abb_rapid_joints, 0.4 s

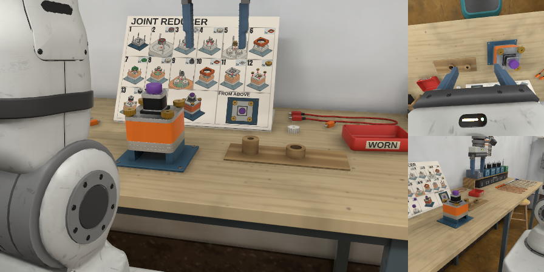R joints 12 1 107 0 71 -12, 460 -84 249, 0 -1 -100, 0 100 -1, 82. Torso joints 405. Base. Camera -222 -220 334, 91 21 -35, 22 -97 -1
MoveAbsJ [11.7,1.2,107.4,-0.3,71.4,-11.6], vmax, fine, tool0;
g_MoveTo 82.2;
Set_torso [405.0];
Set_base [0.0,0.0,0.0];

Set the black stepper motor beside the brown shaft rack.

MoveAbsJ [0.3,3.2,108.4,-0.1,68.5,-0.3], vmax, fine, tool0;
g_MoveTo 64.2;
